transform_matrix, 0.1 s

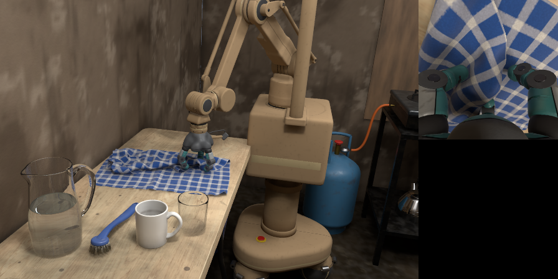R 298 477 27, 0 0 -100, -5 100 0, 64, tips 0 -43 120, 37 21 120, -37 21 120. Camera -14 1713 592, 20 -91 -35, -97 -23 4
matrix: -0.999 -0.049 0.001 0.298 -0.049 0.999 -0.004 0.477 0.000 -0.004 -1.000 0.027; gripper: 0.064; thumb: 0.000 -0.043 0.120; index: 0.037 0.021 0.120; middle: -0.037 0.021 0.120

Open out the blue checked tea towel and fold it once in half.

gripper: 0.056; thumb: 0.000 -0.038 0.120; index: 0.032 0.018 0.120; middle: -0.032 0.018 0.120
